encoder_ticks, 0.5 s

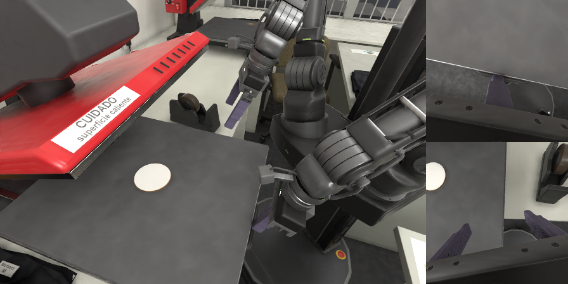R joints -17 -14 16 137 -38 62 78, 362 -162 224, 32 -19 -93, -51 -86 0, 110. L joints -55 9 -50 130 0 31 -41, 443 126 116, 23 -24 -94, -71 -70 0, 0. Torso joints 583. Camera 668 317 599, -35 -67 -66, -90 44 3
1858,1886,2225,3604,1621,2751,2940,110,1425,2153,1483,3532,2046,2398,1578,0,583

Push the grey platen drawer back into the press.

1859,1886,2224,3604,1621,2750,2938,110,1484,2317,1593,3382,2185,2413,1550,1,583
